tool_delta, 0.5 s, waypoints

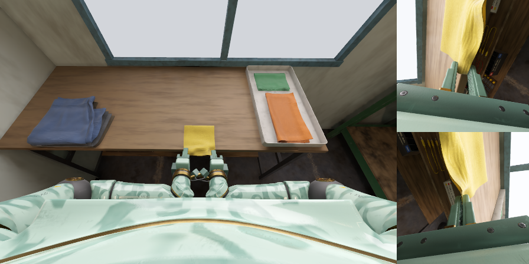R 68 619 244, -1 47 88, 0 -88 47, 3. L -55 613 245, 2 47 88, 0 88 -47, 21. Base. Head 0 60. Camera 1408, 0 87 50, 100 0 0

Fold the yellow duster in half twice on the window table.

R500500500500500500498 L499499491500500500499
